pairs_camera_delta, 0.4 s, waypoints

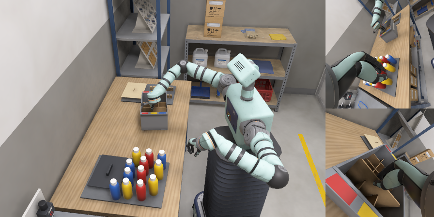R -73 1 1940, 3 76 65, -11 -64 76, 0, tips 13 34 104, 17 45 105, 3 44 106. L 148 211 1331, -4 78 62, 60 52 -61, 12, tips 12 -27 105, 17 -52 105, 4 -51 106. Base. Camera 1307, -1 -80 -60

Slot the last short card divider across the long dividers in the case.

R: position x=+1 y=+27 z=+21 rotation rx=+0.0 ry=-0.4 rz=-0.3 thumb thumb_x=+0 thumb_y=+15 thumb_z=-6 index index_x=+0 index_y=-8 index_z=-3 middle middle_x=+0 middle_y=-5 middle_z=-3 | L: position x=+0 y=+0 z=+0 grip=-1 thumb thumb_x=+0 thumb_y=+0 thumb_z=+0 index index_x=+0 index_y=+0 index_z=+0 middle middle_x=+0 middle_y=+0 middle_z=+0 | base forward=+0 left=+0 turn_left=+0.0
